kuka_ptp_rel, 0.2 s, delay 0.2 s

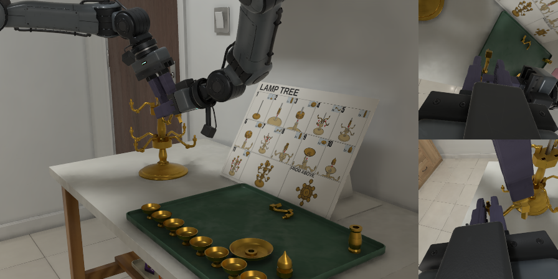R joints 14 32 -62 81 -41 18 3, 274 14 230, -10 92 -38, 99 11 0, 11. L joints -7 21 -34 109 -42 -60 90, 319 37 253, 23 -34 -91, 10 -92 37, 25. Torso joints 761. Base. Camera -497 -855 450, 71 66 -25, 67 -74 -2

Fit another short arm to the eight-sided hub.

R: GRIP(0.0)
L: PTP_REL {A1 0.82, A2 -0.23, A3 -1.42, A4 -2.51, A5 2.69, A6 1.44, A7 -1.82}
